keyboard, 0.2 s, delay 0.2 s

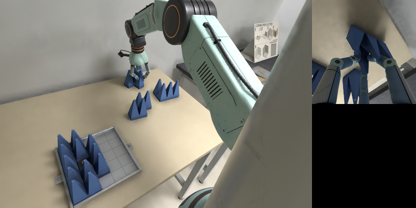R -26 469 751, 11 99 13, 67 -17 72, 21, tips 0 -18 147, 16 9 147, -17 10 147. Base. Camera 538, 8 65 75, 99 -13 0

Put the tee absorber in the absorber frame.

> r4 x18 thumb 0 6 -3 index -6 -4 -3 middle 7 -3 -3
